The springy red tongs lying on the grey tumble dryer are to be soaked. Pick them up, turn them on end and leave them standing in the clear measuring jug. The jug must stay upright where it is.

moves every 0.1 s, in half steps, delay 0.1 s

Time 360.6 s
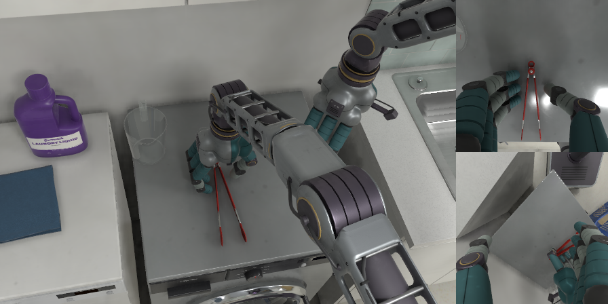C557 R588745423500600500445500417202t500381732i537616735m500616735r463616735e645578368 L521797420500600500598500521058t500545732i537458734m500458734r463458734e558659326

L500498497
Lt500494500i500505500m500505500r500505500
hold
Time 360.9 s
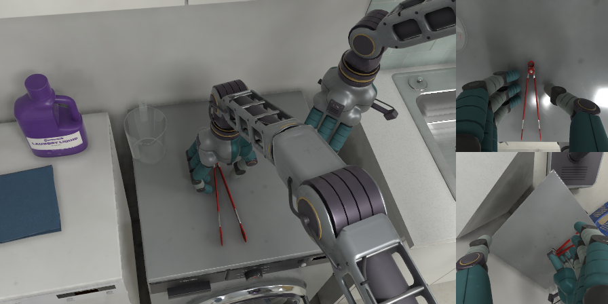C557 R588745423500600500445500417202t500381732i537616735m500616735r463616735e645578368 L521797420500600500598500521058t500545732i537458734m500458734r463458734e558659326

Li500505500
Lt500495500i500505500m500505500r500505500
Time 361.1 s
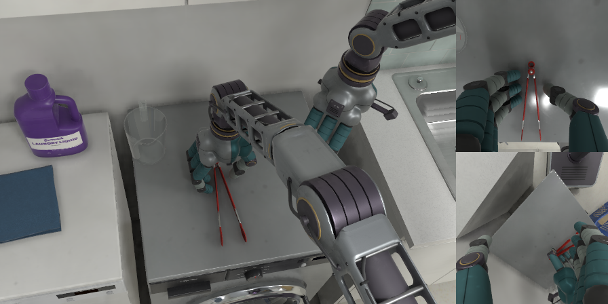C557 R588745423500600500445500417202t500381732i537616735m500616735r463616735e645578368 L521797420500600500598500521051t500541732i537461734m500462734r463462734e558660326

Lt500495500i500505500
Lt500495500i500505500m500504500r500504500
